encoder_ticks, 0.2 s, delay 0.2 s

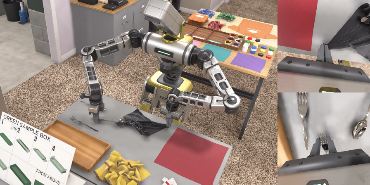R joints 70 44 -86 91 -105 80 -61, 468 -219 845, 0 -1 -100, -94 -33 1, 23. L joints 62 51 -90 132 62 -85 81, 287 157 851, 1 -2 -100, -1 -100 2, 2. Torso joints 431. Base. Camera 1433 566 1952, -71 -38 -59, -50 86 5
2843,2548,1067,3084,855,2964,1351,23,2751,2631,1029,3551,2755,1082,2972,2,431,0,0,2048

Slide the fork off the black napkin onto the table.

2843,2558,1071,3079,860,2962,1349,0,2751,2630,1029,3551,2755,1082,2972,0,431,0,0,2048
